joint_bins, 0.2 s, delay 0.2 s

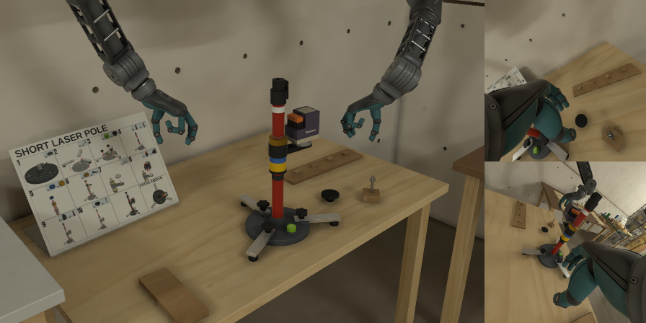R joints -26 96 -76 122 -100 -34 129, 29 -356 294, 0 0 -100, 62 78 0, 57, tips 15 11 124, 24 82 125, 7 83 125, -10 40 66. L joints 38 40 -90 97 81 -74 -111, 232 145 230, -1 0 -100, 97 25 -1, 46, tips 15 -16 124, 23 -77 125, 7 -78 125, -10 -40 66. Torso joints 635. Base. Camera 1109 -988 805, -71 56 -42, 63 78 -2

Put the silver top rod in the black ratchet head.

128 128 128 128 128 128 128 150 128 128 128 128 128 128 128 128 128 128 128 128 120 122 129 100 131 136 107 123 128 128 128 128 128 128 128 128 128 128 128 128 128 128 128 128
